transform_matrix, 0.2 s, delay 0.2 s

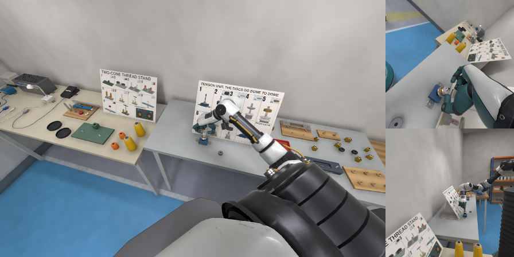R 427 -348 82, 0 0 -100, 67 74 0, 20, tips 17 22 106, 17 71 107, 6 43 74, -10 40 66, -21 39 60. Base. Head -32 50. Camera 57 -46 688, 54 -34 -77, -53 -85 0
matrix: -0.740 0.673 -0.003 0.427 0.673 0.740 0.001 -0.348 0.003 -0.001 -1.000 0.082; gripper: 0.020; thumb: 0.017 0.022 0.106; index: 0.017 0.071 0.107; middle: 0.006 0.043 0.074; ring: -0.010 0.040 0.066; little: -0.021 0.039 0.060
base: 0.000 0.000 0.000
head: -0.560 0.873

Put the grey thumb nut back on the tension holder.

matrix: -0.740 0.673 -0.004 0.422 0.673 0.740 0.001 -0.350 0.004 -0.002 -1.000 0.103; gripper: 0.025; thumb: 0.016 0.018 0.106; index: 0.016 0.076 0.107
